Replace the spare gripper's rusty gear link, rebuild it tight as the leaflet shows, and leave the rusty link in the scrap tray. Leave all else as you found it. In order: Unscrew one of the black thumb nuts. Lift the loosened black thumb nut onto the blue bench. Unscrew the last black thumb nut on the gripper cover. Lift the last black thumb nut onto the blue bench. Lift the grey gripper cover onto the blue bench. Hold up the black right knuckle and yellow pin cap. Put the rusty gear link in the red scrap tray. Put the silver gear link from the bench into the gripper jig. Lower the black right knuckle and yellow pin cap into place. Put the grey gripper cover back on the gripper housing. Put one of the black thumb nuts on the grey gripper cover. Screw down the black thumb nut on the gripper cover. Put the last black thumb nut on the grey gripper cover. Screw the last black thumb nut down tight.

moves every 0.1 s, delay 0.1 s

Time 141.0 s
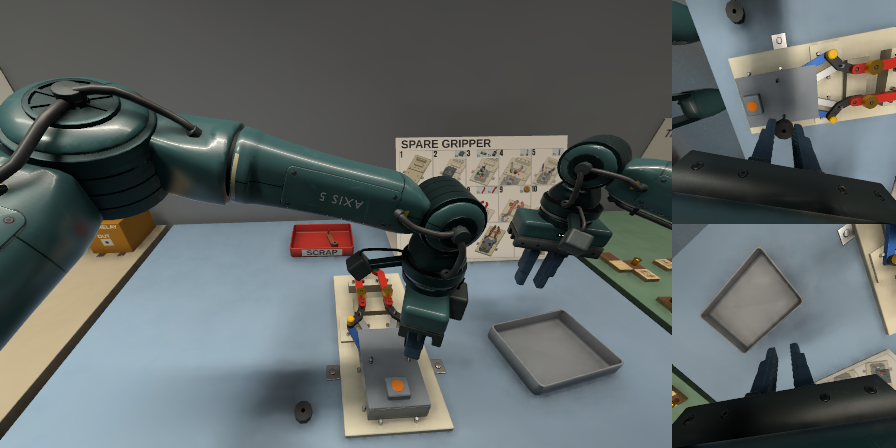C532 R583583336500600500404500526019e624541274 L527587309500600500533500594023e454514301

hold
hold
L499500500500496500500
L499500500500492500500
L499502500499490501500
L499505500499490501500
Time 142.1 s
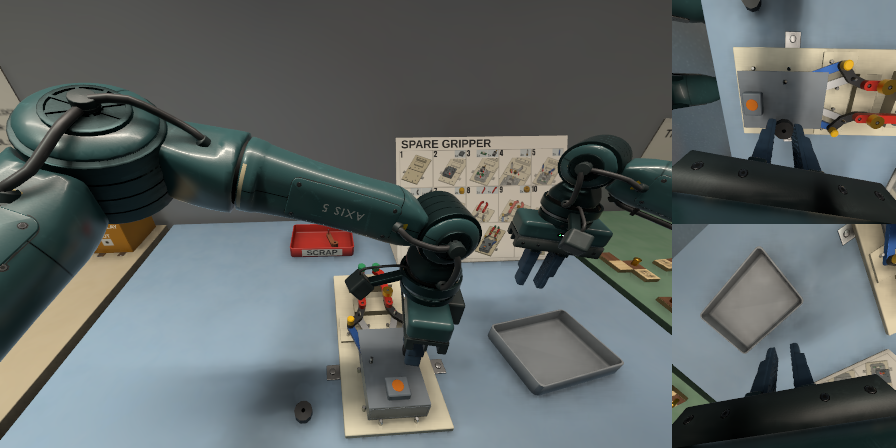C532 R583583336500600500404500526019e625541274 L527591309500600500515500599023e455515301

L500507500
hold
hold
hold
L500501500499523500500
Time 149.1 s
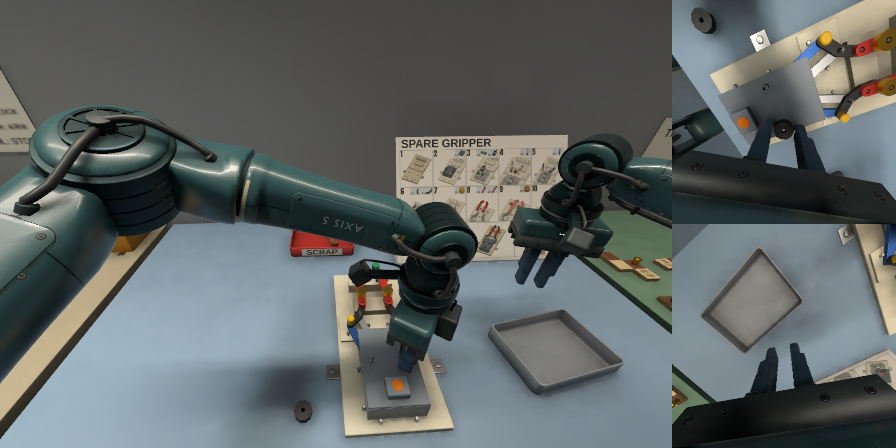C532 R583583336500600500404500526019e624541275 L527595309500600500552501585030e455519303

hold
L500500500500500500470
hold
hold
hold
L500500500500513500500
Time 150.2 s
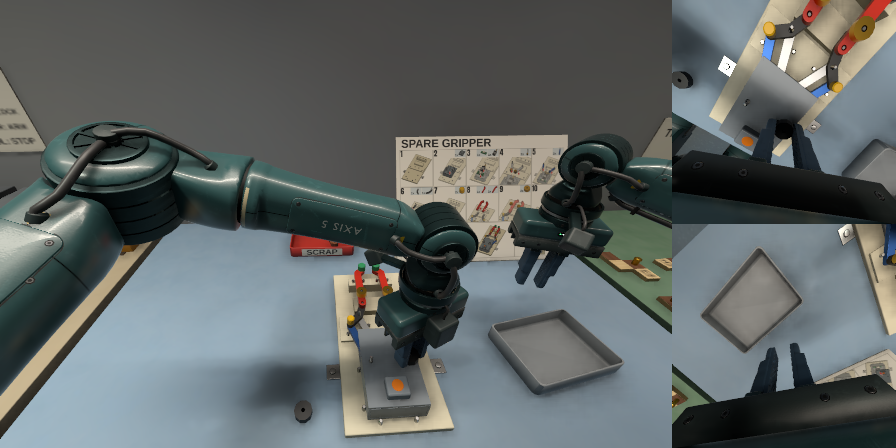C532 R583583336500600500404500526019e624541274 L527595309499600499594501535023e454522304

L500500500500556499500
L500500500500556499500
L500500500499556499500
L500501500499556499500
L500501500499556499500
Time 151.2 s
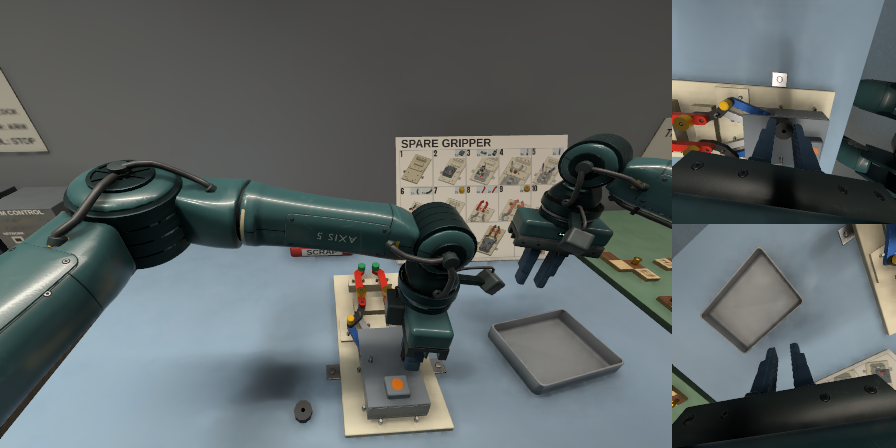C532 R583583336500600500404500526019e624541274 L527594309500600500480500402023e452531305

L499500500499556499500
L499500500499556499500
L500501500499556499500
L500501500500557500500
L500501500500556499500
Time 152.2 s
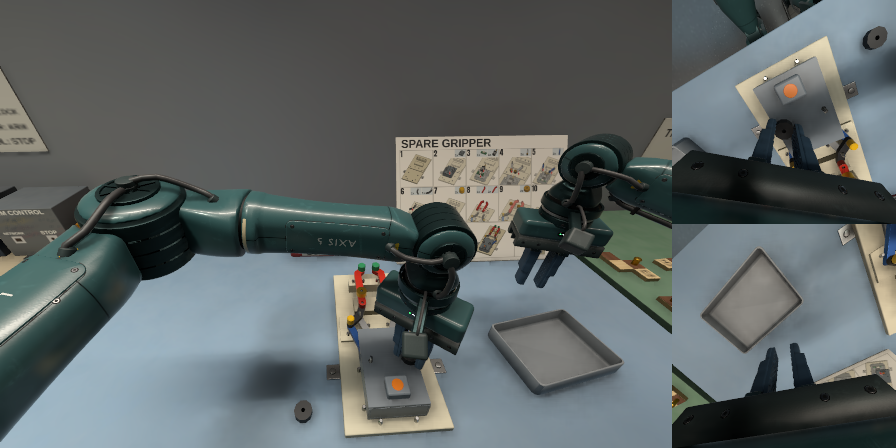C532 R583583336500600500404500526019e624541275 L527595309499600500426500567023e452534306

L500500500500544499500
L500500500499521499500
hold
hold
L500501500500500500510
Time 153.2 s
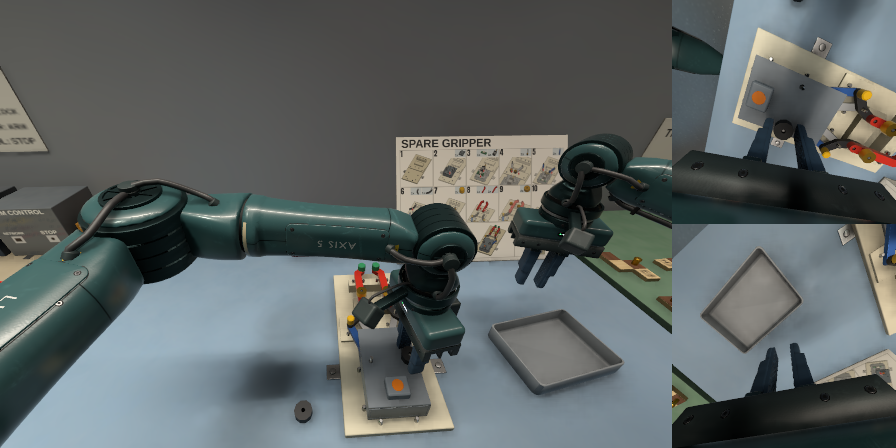C532 R583583336500600500404500526019e625541274 L527595309499600500478500598030e452536306

L500500500500456501500
L501499500500447501500
L500500500500445500500
L500500500500443500500
L500500500500444501500
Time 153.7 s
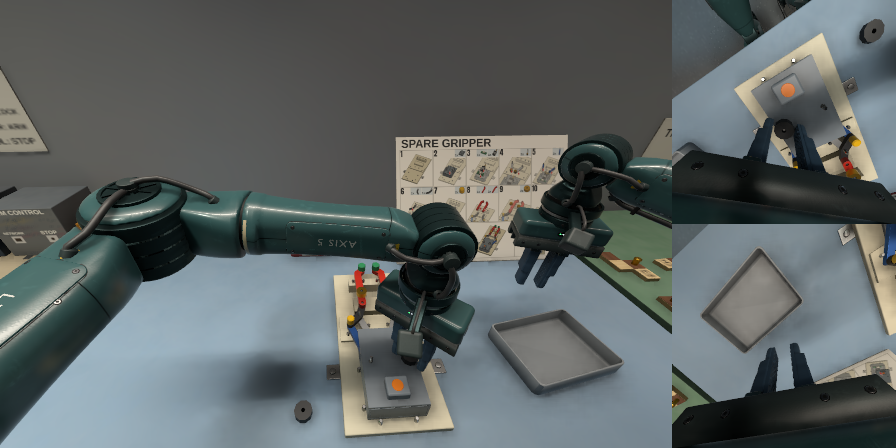C532 R583583336500600500404500526019e624541274 L527595309499600500416500555030e452535306

L500500500500444501500
L500500500500444500500
L500500500500444500500
L500500500500444501500
L500500500500444501500
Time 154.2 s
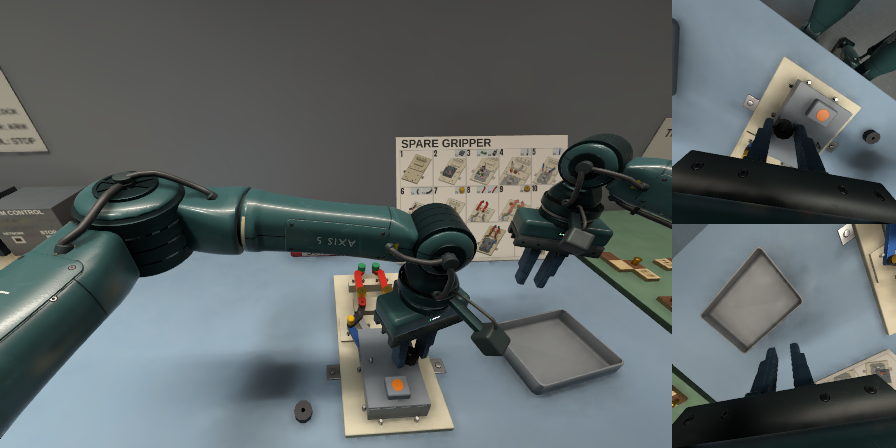C532 R583583336500600500404500526019e625541274 L527595309500600500407500464030e452533306

L500500500500445500500
L500500500500445500500
L500500500500444501500e501493499
L500500500500444501500
L500500500500444500500
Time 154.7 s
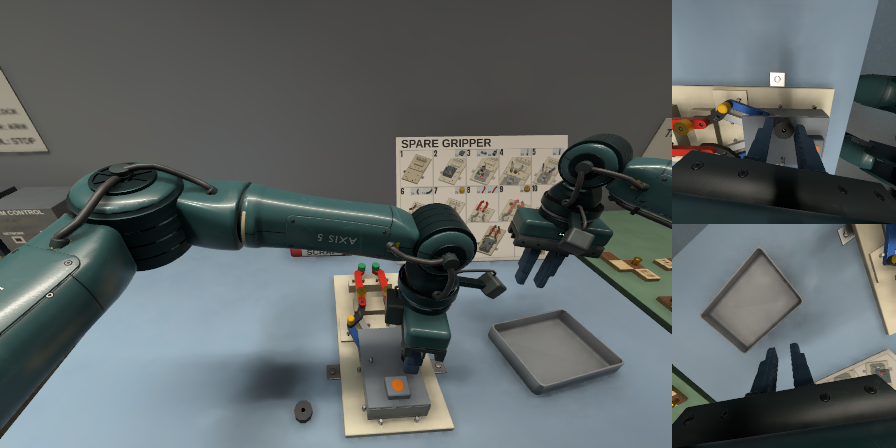C532 R583583336500600500404500526019e625541274 L527595309499600500486500401030e453530305

L500500500500444500500
L500499500500444501500
L501500500500445501500
L500500500500444500500
L500500500500445500500
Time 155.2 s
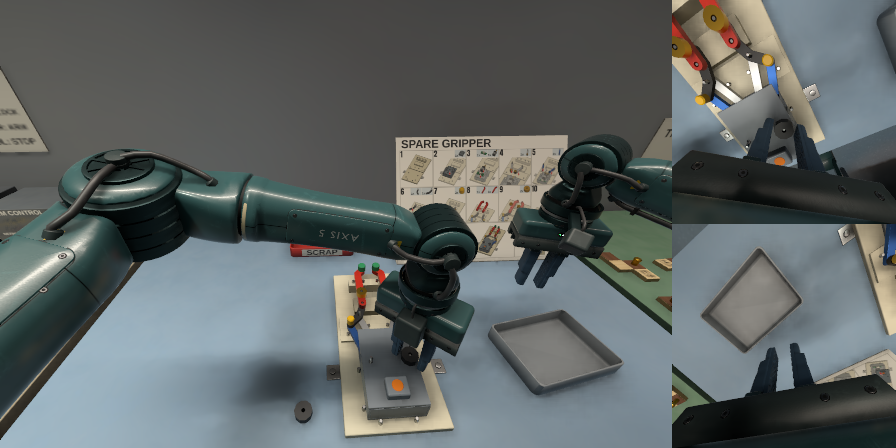C532 R583583336500600500404500526019e625541274 L527595309499600500579500439030e453527305

L500500500500444501500e502488497
L500500500499444501500
L500499501500444501500
L500500500500444501500
L500500500500448500500
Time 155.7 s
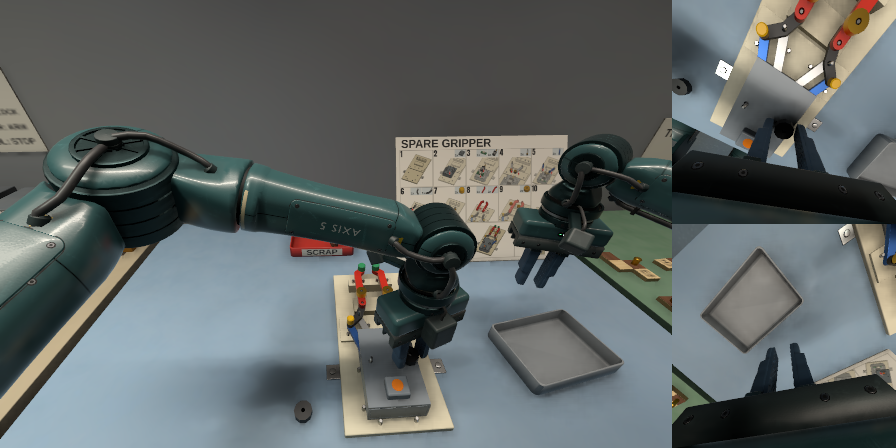C532 R583583336500600500404500526019e625541274 L527595309499600499588501548030e454522304

L500500500500468500500
L500500500500489500500
hold
hold
L500500500500500500470
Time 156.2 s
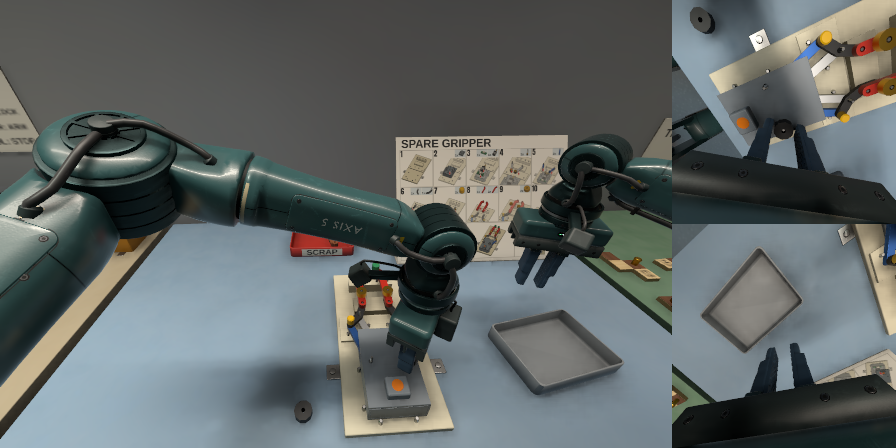C532 R583583336500600500404500526019e625541274 L527595309500600500553500585030e455520303

hold
L500500500
hold
L500500500500504500500
L500500500500524500500
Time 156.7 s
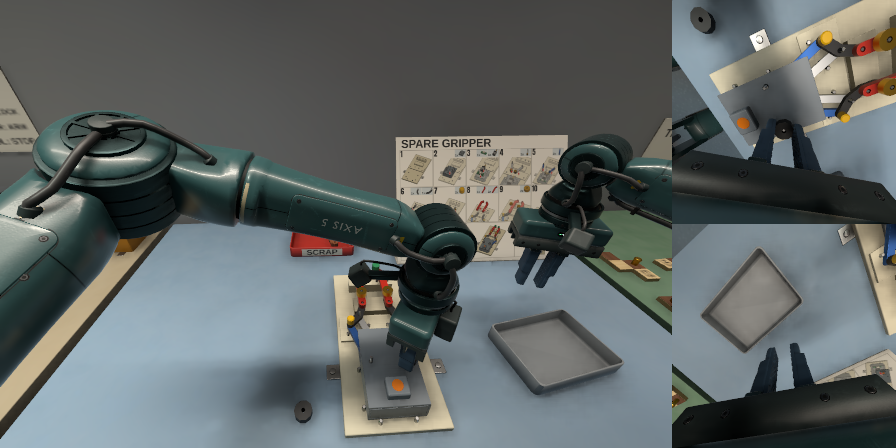C532 R583583336500600500404500526019e625541274 L527595309500600500553500585023e455520303

L500500500500545500500
L500500500500554499500
L500500500500556499500
L500500500500555499500
L500500500500555499500
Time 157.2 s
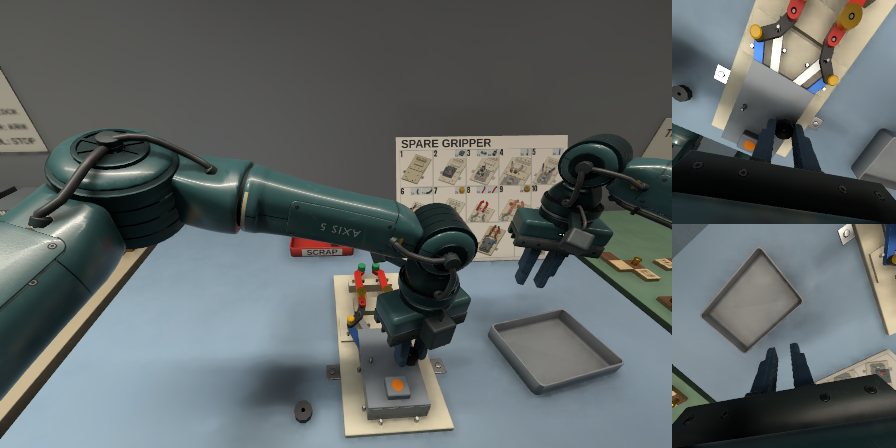C532 R583583336500600500404500526019e625541274 L527595309499600500597501523023e454524304

L500500500500556499500
L500500500499556499500
L500500500499556499500
L500500500499556499500
L500500500499556499500
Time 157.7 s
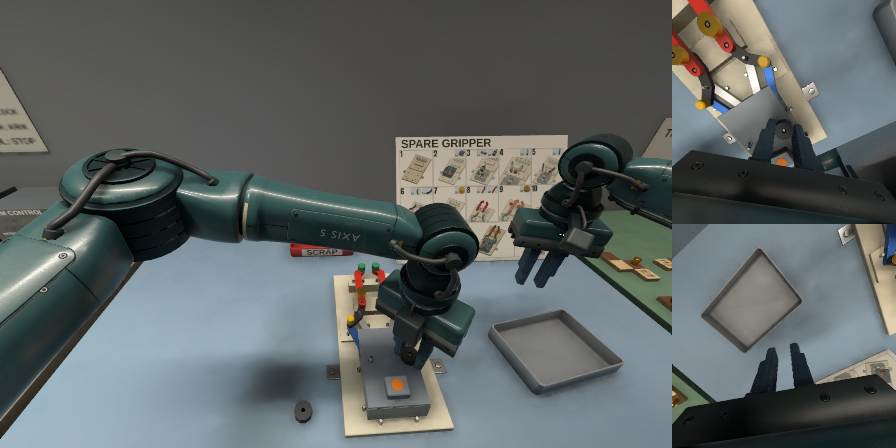C532 R583583336500600500404500526019e624541274 L527595309499600500568501427023e453528305

L500501500499556499500
L500501500499555498500
L500500500499557498500
L500500500499556499500
L500501499500556499500
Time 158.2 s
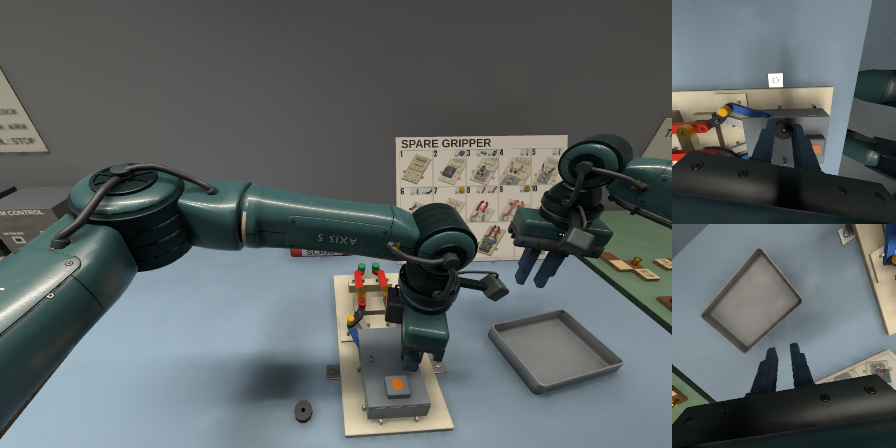C532 R583583336500600500404500526019e625541274 L527595309499600500470500405023e453531306

L500501499500556499500
L500500500499556500500
L500500500499556500500
L500500500500556499500
L500500500500556499500
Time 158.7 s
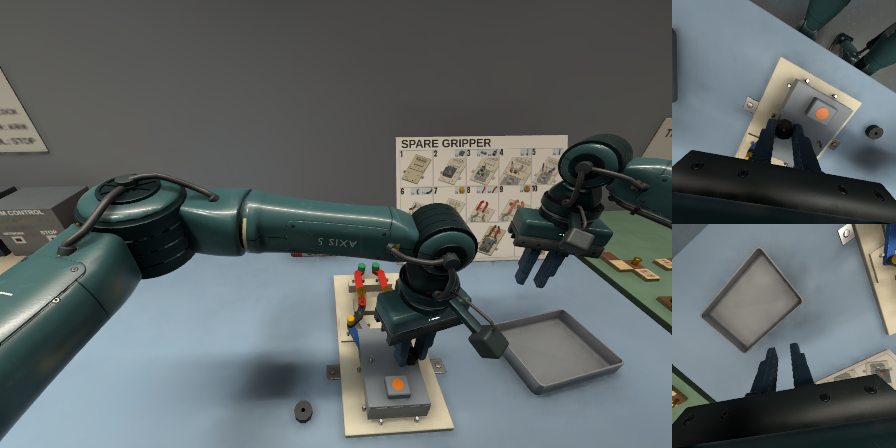C532 R583583336500600500404500526019e625541275 L527595309499600500405499469023e452534306

L500500500499555500500
L500500500499555500500e500501500
L500500500500556499500
L500500500500557499500
L500500500500552499500
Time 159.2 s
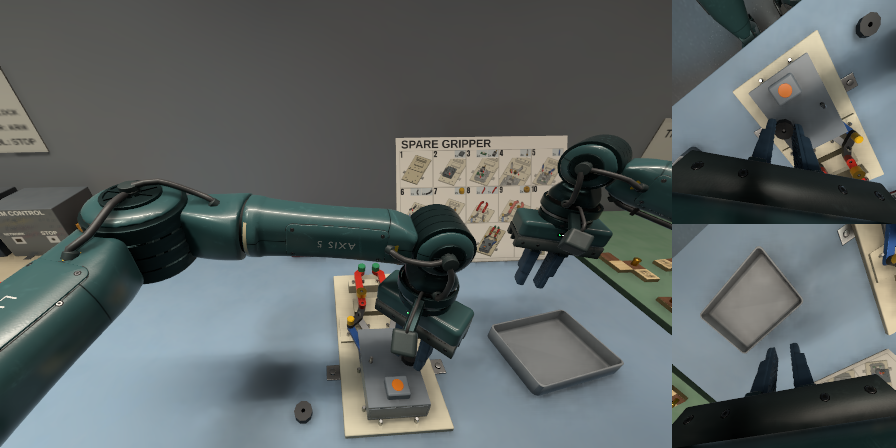C532 R583583336500600500404500526019e625541274 L527595309499600500434500575023e452536306

L500500500500532500500
L500500499499512500500
hold
hold
L500500500500500500510
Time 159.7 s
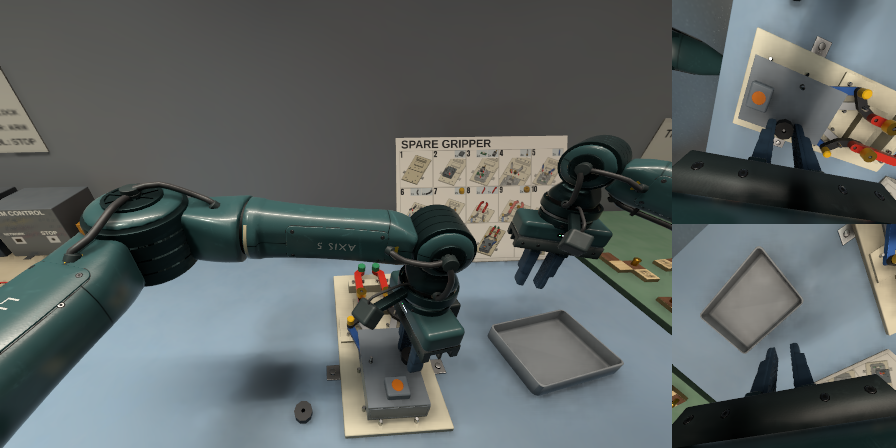C532 R583583336500600500404500526019e625541274 L527595309499600500479500598023e452536306

L500500500500500500508
hold
hold
L500500500499496500500
L500500500499476500500
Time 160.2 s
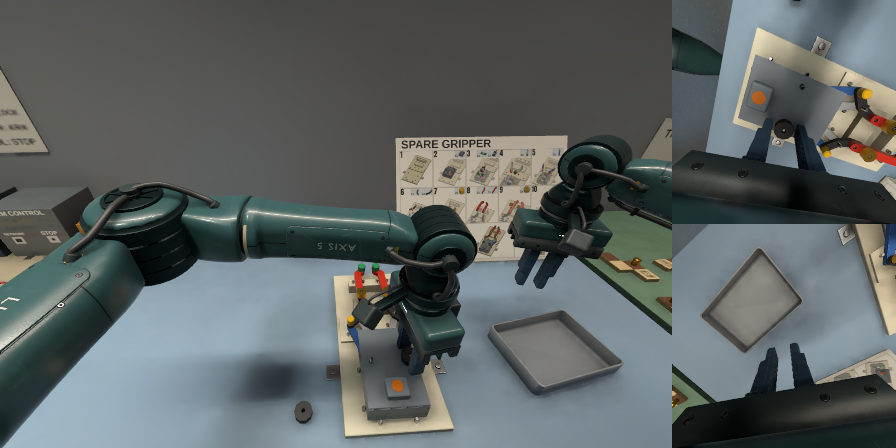C532 R583583336500600500404500526019e625541274 L527595309499600500479500598031e452536306

L500500500500455500500
L500500500500445501500
L500500500500443501500
L500500500500443501500
L500500500500444501500
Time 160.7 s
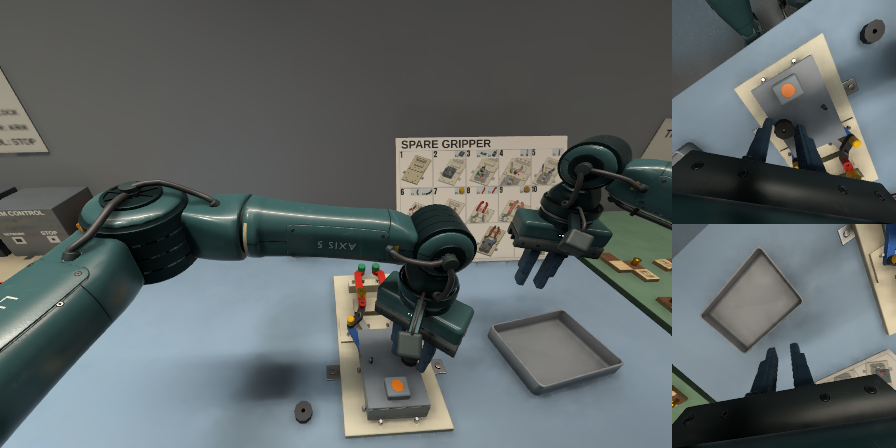C532 R583583336500600500404500526019e625541274 L527595309499600499416500555031e452536306

L500500500500443500500
L500500500500443500500
L500500500500444501500e500492499
L500500500500443501500
L500500500500444501500
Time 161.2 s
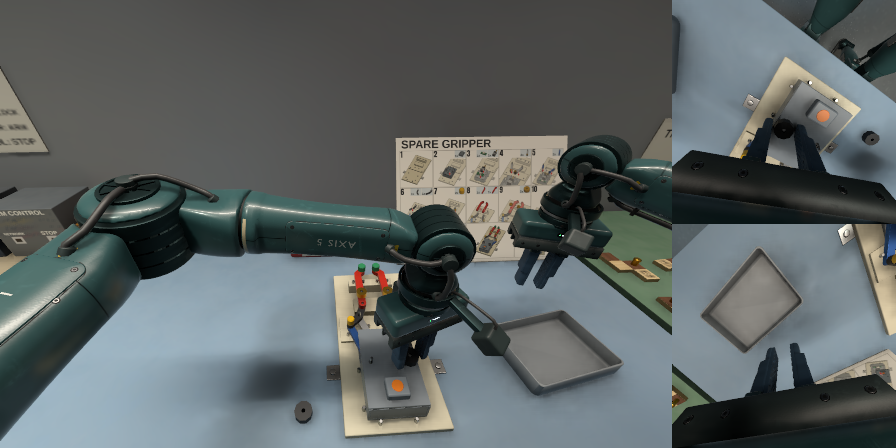C532 R583583336500600500404500526019e625541274 L527595309499600499412499452031e452533306

L500500500500444500500
L500500500500443500500
L500500500500443501500
L500500500500443501500
L500500500500444500500
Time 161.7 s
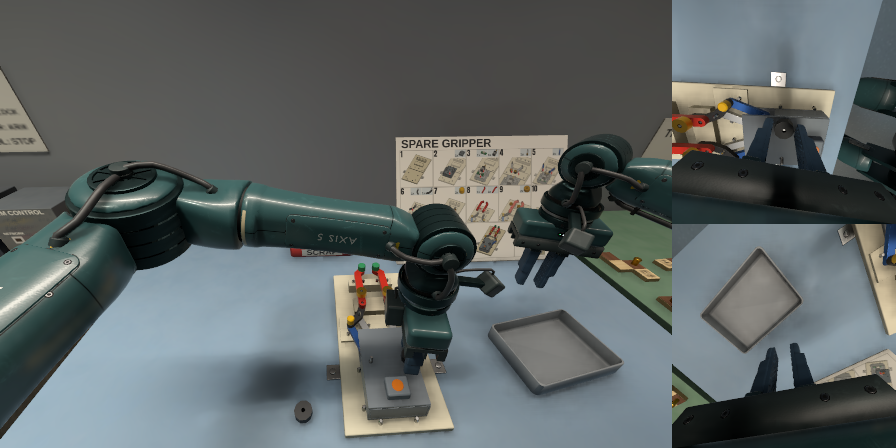C532 R583583336500600500404500526019e625541274 L527595309499600500500500400031e453530305

L500500500500444500500
L500500500500444501500
L500500500500444501500
L500500500500444501500
L500500500500443501500
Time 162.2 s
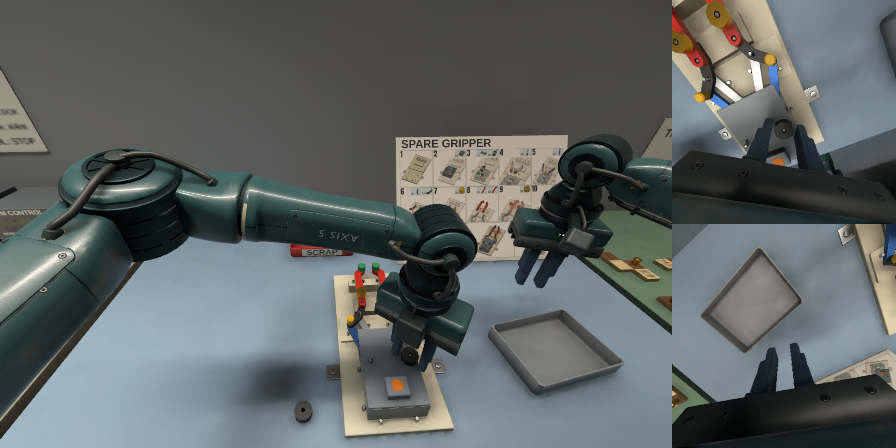C532 R583583336500600500404500526019e624541274 L527595309499600500587500451031e453527305

L500500500500446500500
L500500500500468500500
L499499500500489500500
L500500500
hold
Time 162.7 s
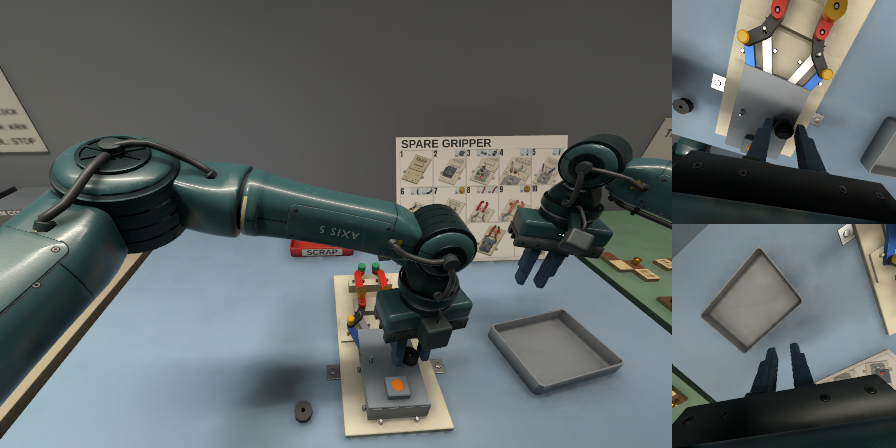C532 R583583336500600500404500526019e625541274 L527595309499600500598501522031e454525304

L500500500500500500469
hold
hold
hold
L500500500500504500500
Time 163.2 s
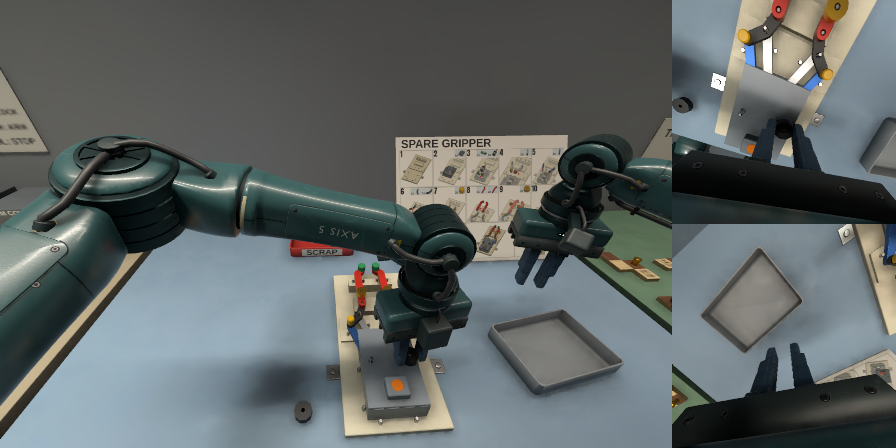C532 R583583336500600500404500526019e624541274 L527595309500600500598500522023e453525304

L500500500500524500500
L500500500500546500500
L500500500500555499500
L500500500500556499500
L500500500500558499500
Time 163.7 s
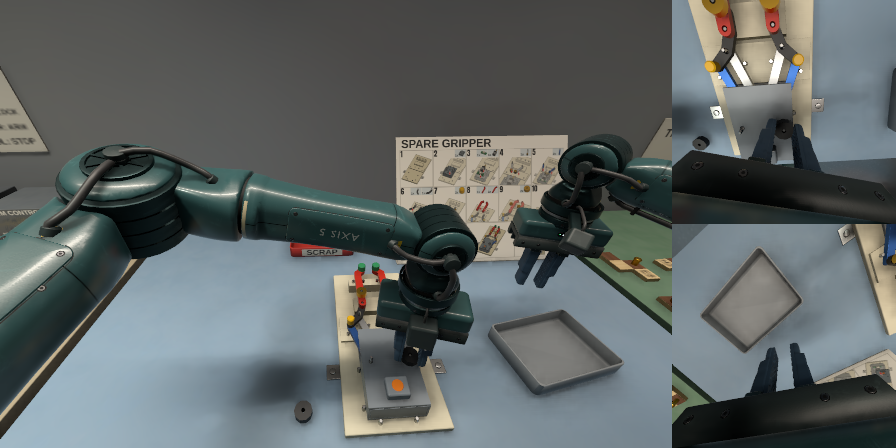C532 R583583336500600500404500526019e624541274 L527595309499600500594501466023e453527305

L500500500500556499500
L500500500499557499500
L500500500499557499500
L500500500499557499500
L500501500499557499500
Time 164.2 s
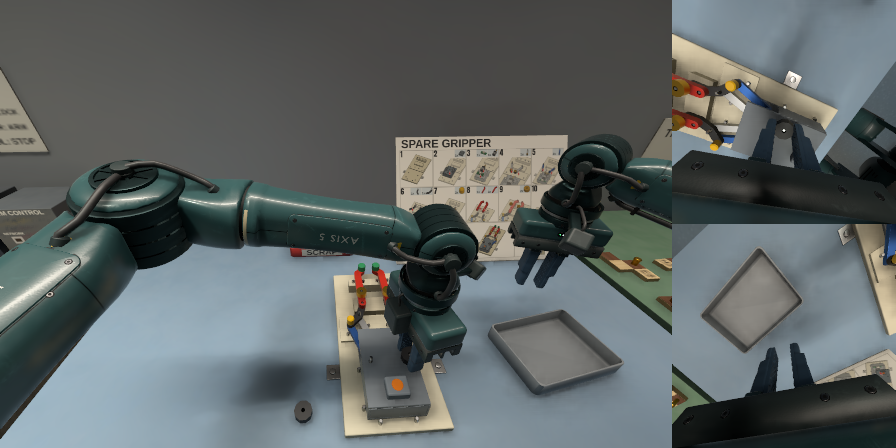C532 R583583336500600500404500526019e624541274 L527595309499600500515500401023e453531305

L500501500499557499500
L500500499499557498500
L500500499499558499500e498501500
L500501499499558499500
L500501499499556499500
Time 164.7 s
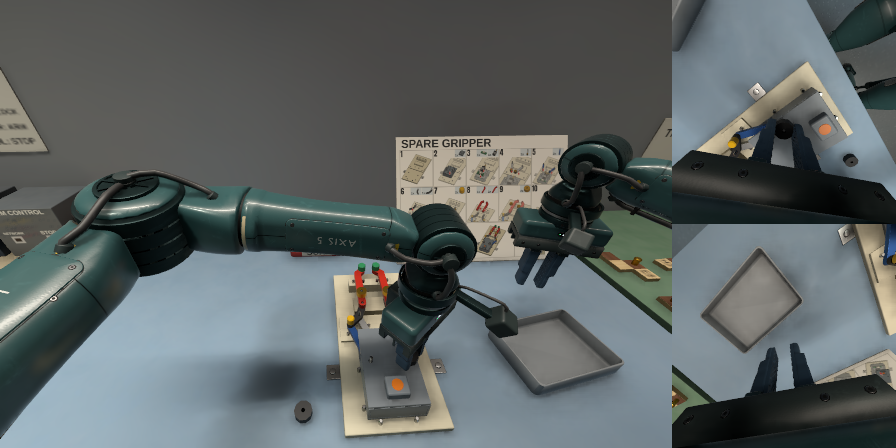C532 R583583336500600500404500526019e625541274 L527595309499600500419499441023e452532306

L500500500499556499500
L500500500500557499500
L500500500500557499500
L500500500500556499500
L500500500500558499500
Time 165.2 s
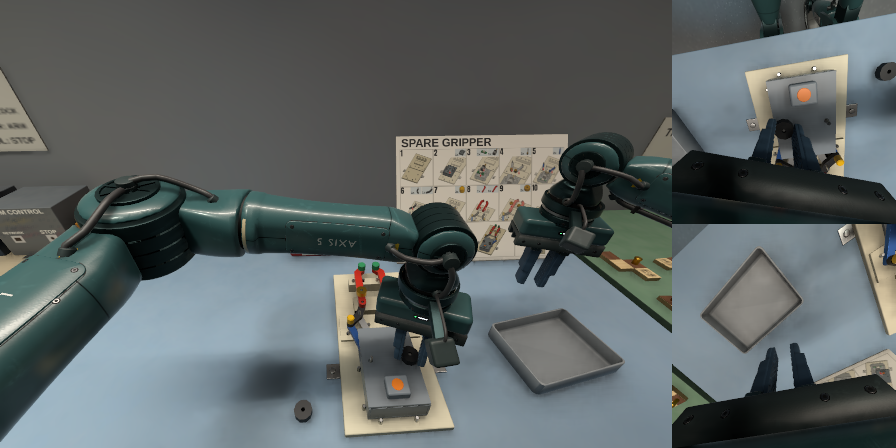C532 R583583336500600500404500526019e624541275 L527595309499600500409499542023e452534306

L500500500499558499500
L500500500499553499500
L500501500500533499500
L500501499500512499500
hold
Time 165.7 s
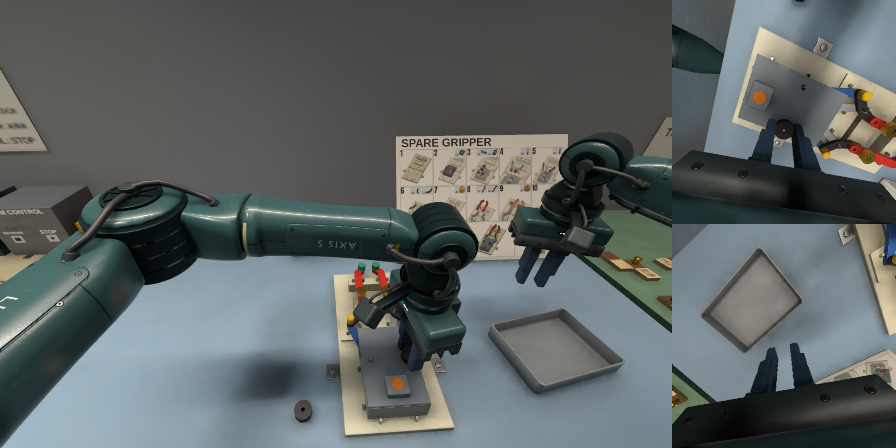C532 R583583336500600500404500526019e624541275 L527595309499600500479500598023e452536306

L500500500499500500500
hold
hold
L500500500499500499510
L500500500499500499508
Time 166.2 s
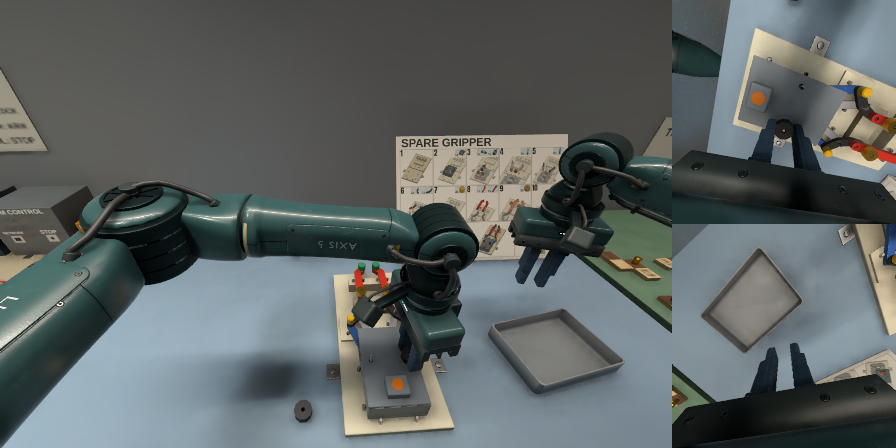C532 R583583336500600500404500526019e624541275 L527595309499600500481500598023e452536306

hold
hold
L500500500500496500500
L500500500500476501500
L500500500500455501500
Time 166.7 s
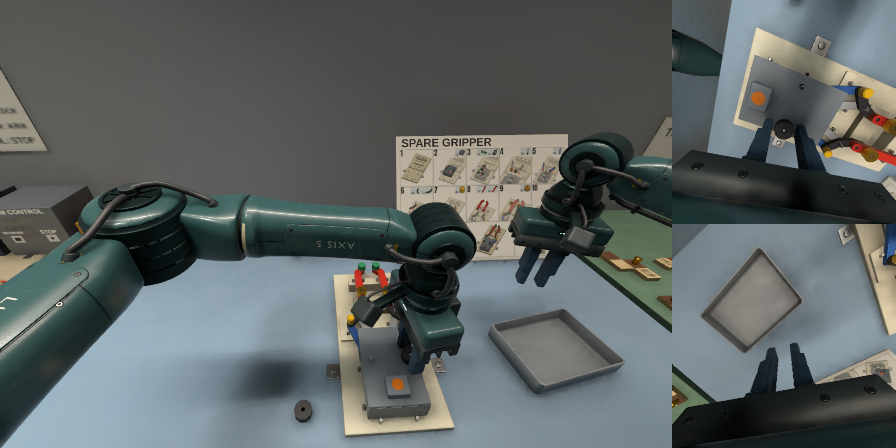C532 R583583336500600500404500526019e624541275 L527595309500600499480501598031e452536306

L500500500500445501500
L500500500500444501500
L500500500500444500500
L500500500500444500500
L500500500500443501500e500492499
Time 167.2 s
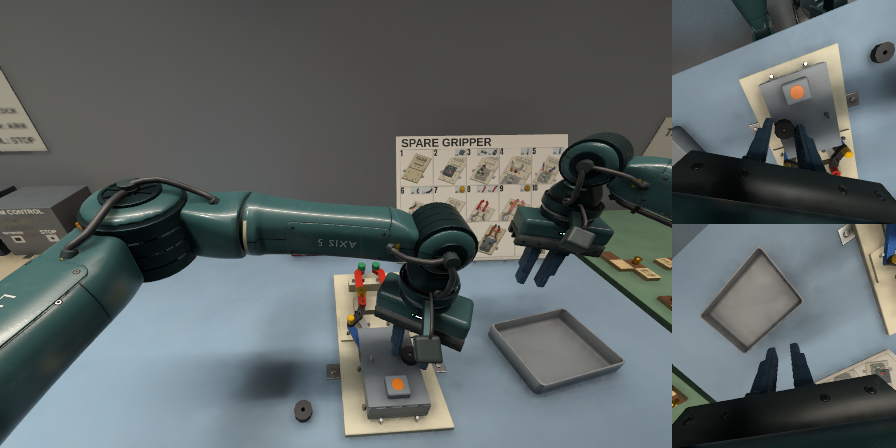C532 R583583336500600500404500526019e624541275 L527595309499600500407500538031e452535306

L500500500500444501500
L500500500500443501500
L500500500500444500500
L500500500500443500500
L500500500500443501500
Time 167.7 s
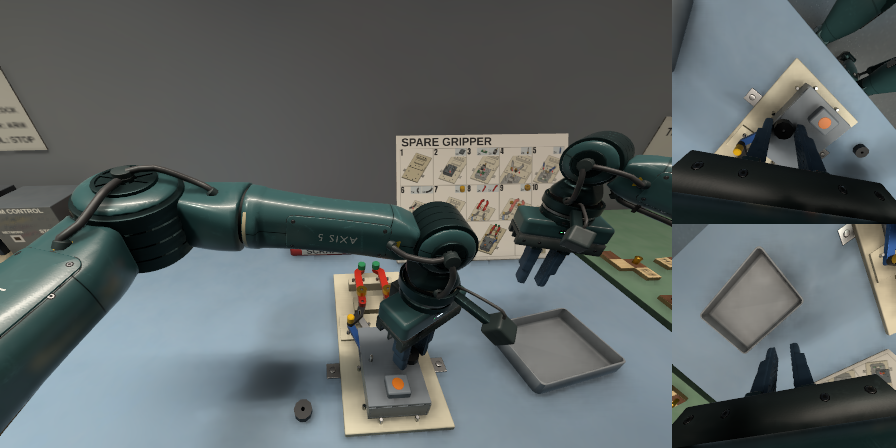C532 R583582336500600500404500526019e624541275 L527594309499600500422499437031e452531306

L500500500500443501500
L500500500500443500500
L500500500500444500500
L500500500500444501500
L500500500500444501500
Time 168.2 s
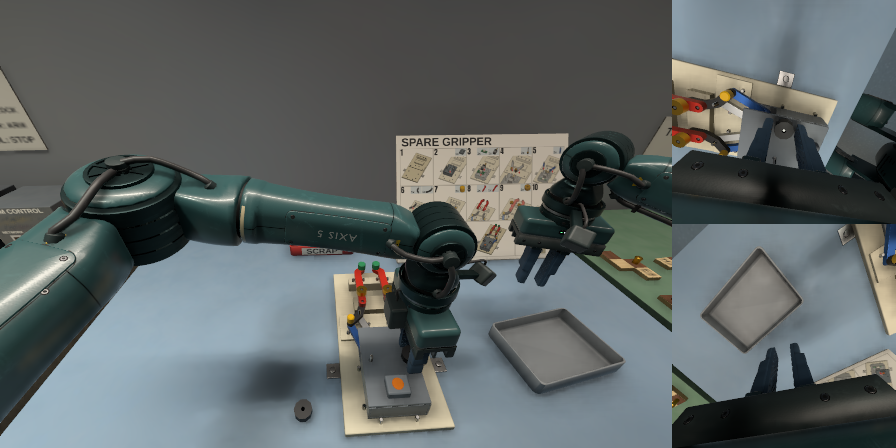C532 R583582336500600500404500526019e624541275 L527594309500600500518500402031e453529305

L500500500500444500500
L500500500500443500500
L500500500500443501500
L500500500499444501500
L500500500500448501500
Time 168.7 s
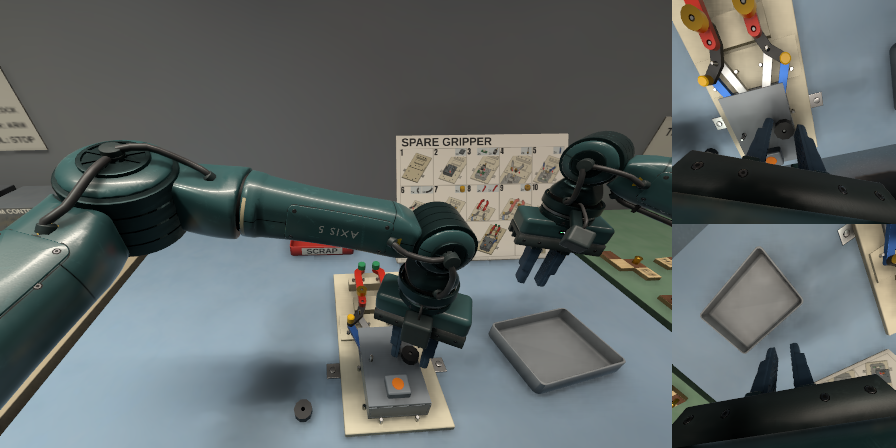C532 R583582336500600500404500526019e624541275 L527594309500600500591500460031e453525304

L500499501500467500500
L500499500500489500500
L500500500
hold
L500500500500500500469
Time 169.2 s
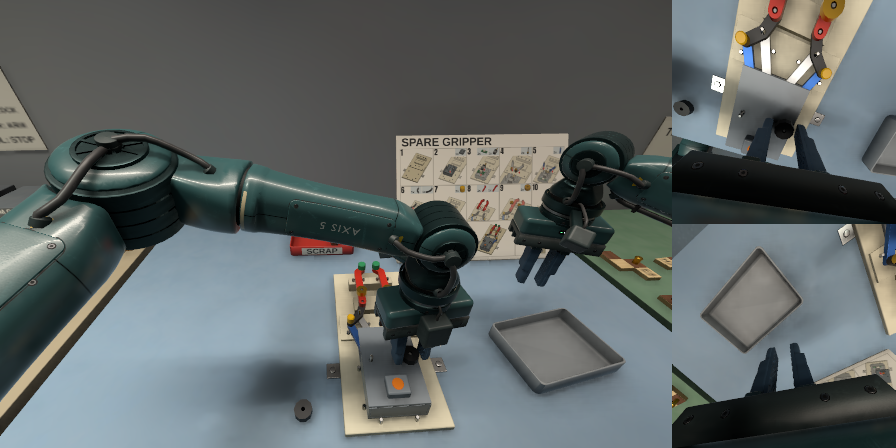C532 R583582336500600500404500526019e624541275 L527594309499600500598501519031e454523304

hold
hold
hold
L500500500500504500500
L500500500500524500500
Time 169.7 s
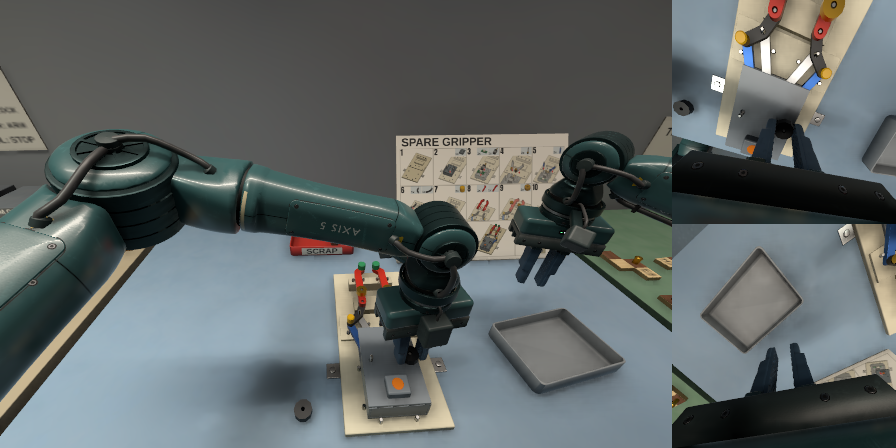C532 R583582336500600500404500526019e624541275 L527594309499600500598501519023e454523304

L500500500500544499500
L500500500500553499500
L500500500500556499500
L500500500500556499500
L500500500500556499500
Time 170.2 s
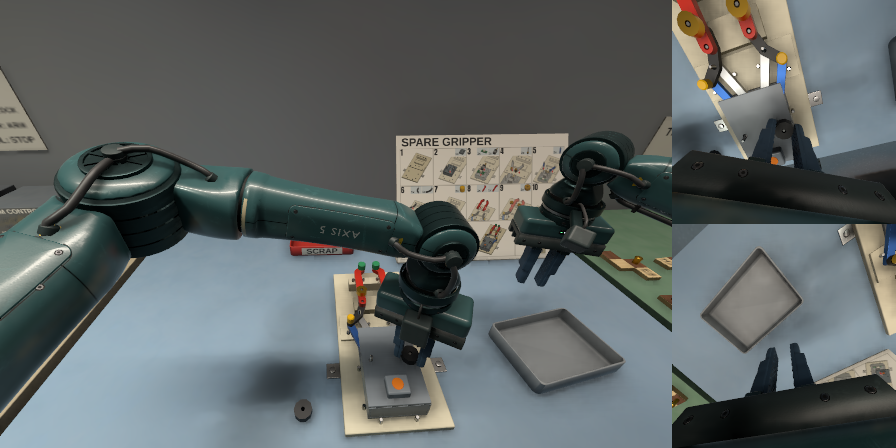C532 R583582336500600500404500526019e624541275 L527594309499600500584501446023e453527305

L500501500499555499500
L500501500499556499500
L500501500499555499500
L500500500499555499500
L500500500499555499500
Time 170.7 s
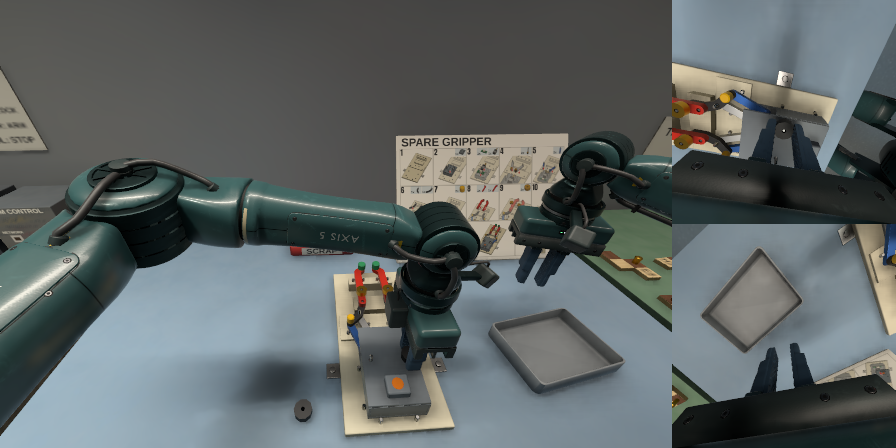C532 R583582336500600500404500526019e624541275 L527594309499600500495500400023e453530305

L500501500499555499500
L500501500499556499500
L500501500499555499500e499502501
L500501500499556499500
L500501500499555499500
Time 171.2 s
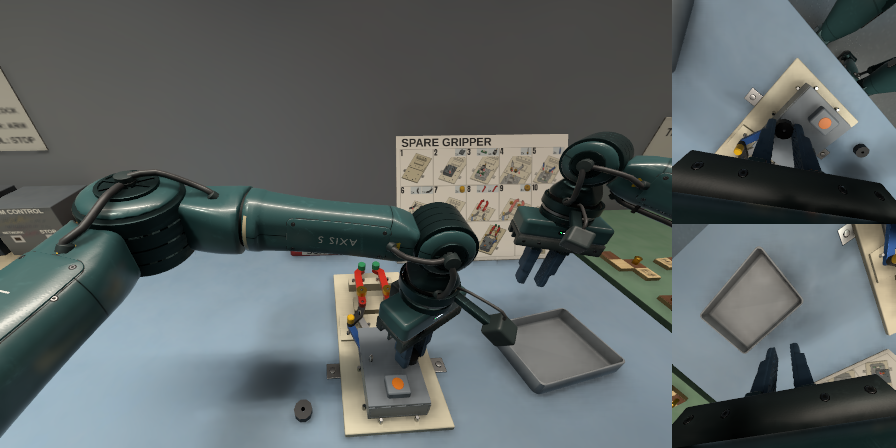C532 R583583336500600500404500526019e624541275 L527595309499600500411499455023e452533306

L500500500500555499500
L500500500500555499500
L500500500500556499500
L500500500500556499500
L500501500500557499500
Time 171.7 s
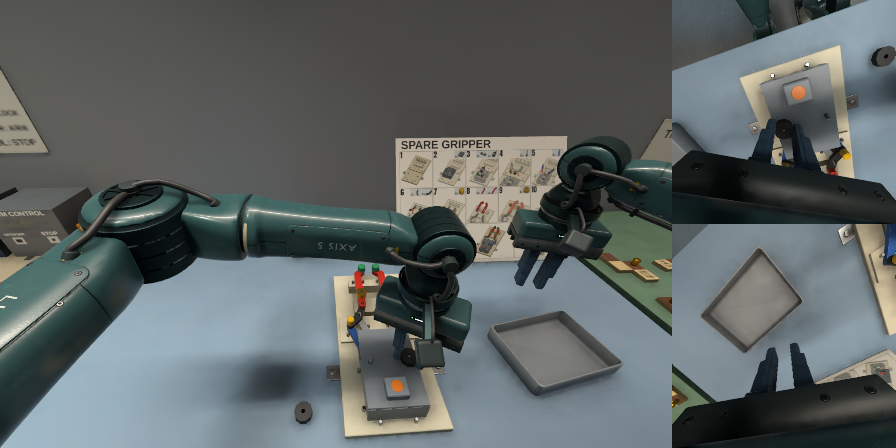C532 R583584336500600500404500526019e625541274 L527596309499600500415499553023e452536306

L500501500499553499500
L500500500499534500500
L499500500500513500500
hold
hold
